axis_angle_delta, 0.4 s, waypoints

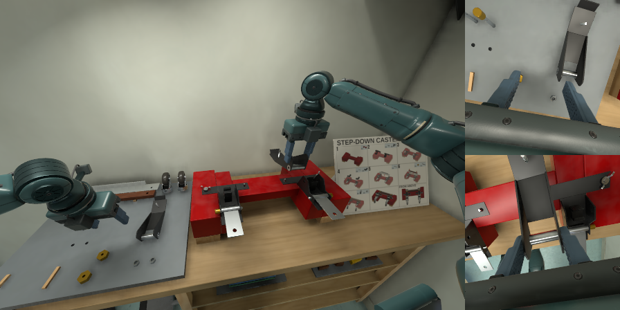R 460 -328 263, 3 1 -100, -9 -100 -1, 52. L 466 229 146, 30 -3 -95, -10 -99 -1, 66. Base. Head -15 31. Camera 116 -24 521, 83 -23 -52, -27 -96 0

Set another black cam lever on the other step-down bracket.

right position: 0.0 -8.1 1.0; rotation: -0.03 1.00 0.05 0.9; gripper: 4.2
left position: 0.0 -6.7 -4.3
base: 0.0 0.0 0.0
